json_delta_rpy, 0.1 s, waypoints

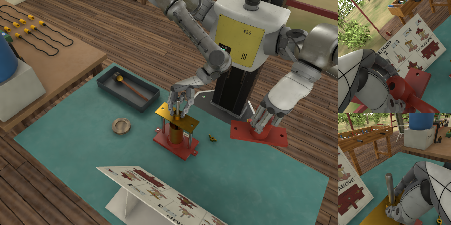R 631 19 199, 58 21 -79, 37 -93 2, 10, tips 16 33 134, 16 70 136, 7 48 68, -11 47 60. L 613 288 356, 0 0 -100, -98 17 0, 43, tips 14 -21 134, 26 -80 136, 6 -80 136, -11 -47 60. Base. Camera 1078 298 878, -50 -36 -79, -59 81 1

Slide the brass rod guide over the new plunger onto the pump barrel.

{"right": {"position": {"x": -0.9, "y": 0.4, "z": -1.7}, "rotation": {"roll": 0.3, "pitch": 0.3, "yaw": -0.5}, "grip": 0.00, "thumb": {"thumb_x": 0.0, "thumb_y": 34.0, "thumb_z": -14.9}, "index": {"index_x": 6.7, "index_y": -33.4, "index_z": -14.8}, "middle": {"middle_x": 0.0, "middle_y": -0.2, "middle_z": 0.3}, "ring": {"ring_x": 0.0, "ring_y": -0.7, "ring_z": 0.3}}, "left": {"position": {"x": -0.9, "y": -0.3, "z": 3.8}, "grip": 0.28, "thumb": {"thumb_x": 3.0, "thumb_y": -36.0, "thumb_z": -12.0}, "index": {"index_x": -2.3, "index_y": 18.9, "index_z": -5.0}, "middle": {"middle_x": 0.6, "middle_y": 16.2, "middle_z": -5.1}, "ring": {"ring_x": 0.0, "ring_y": 0.5, "ring_z": -0.1}}, "base": {"forward": 0.1, "left": 0.1, "turn_left": 0.0}}
